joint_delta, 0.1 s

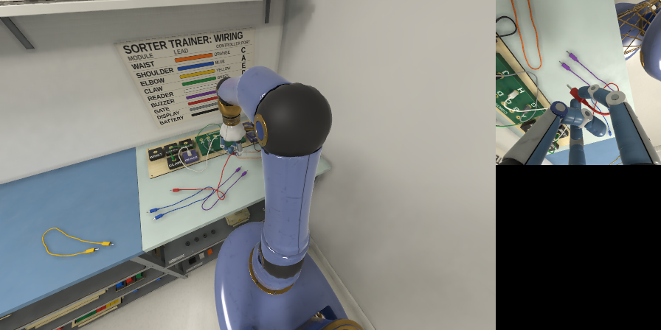R joints 12 9 7 105 -1 66 -131, 454 -40 171, -1 0 -100, -59 81 1, 18, tips 0 28 102, 12 1 143, -11 1 144. Torso joints 454. Base. Camera 9 118 654, 57 -28 -77, -44 -90 0

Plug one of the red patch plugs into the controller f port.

R541525471469542536504485t500500501i487499494m514499493 B500500500
